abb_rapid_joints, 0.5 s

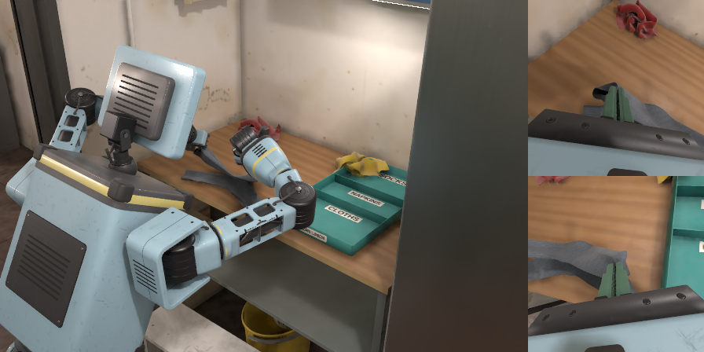R joints 124 23 -81 95 -117 76 54, 631 -32 115, 59 21 -78, 33 -94 0, 4. L joints 148 40 -118 105 -123 70 92, 652 256 113, 72 23 -65, 31 -95 1, 2. Torso joints 365. Base. Camera -620 -1073 969, 68 56 -47, 63 -77 0
T_ROB_R: MoveAbsJ [123.7,22.8,-81.1,94.5,-116.5,76.4,54.2], vmax, fine, tool0;
T_ROB_R: g_MoveTo 3.7;
T_ROB_L: MoveAbsJ [148.1,40.4,-117.9,105.5,-122.8,70.1,91.6], vmax, fine, tool0;
T_ROB_L: g_MoveTo 2.1;
Set_torso [365.3];
Set_base [0.0,0.0,0.0];

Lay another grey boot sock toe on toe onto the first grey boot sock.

T_ROB_R: MoveAbsJ [120.4,25.4,-82.8,103.6,-121.1,77.2,61.0], vmax, fine, tool0;
T_ROB_R: g_MoveTo 5.3;
T_ROB_L: MoveAbsJ [145.7,42.7,-119.1,113.5,-127.9,73.3,97.7], vmax, fine, tool0;
T_ROB_L: g_MoveTo 0.0;
Set_base [-0.1,0.0,0.0];
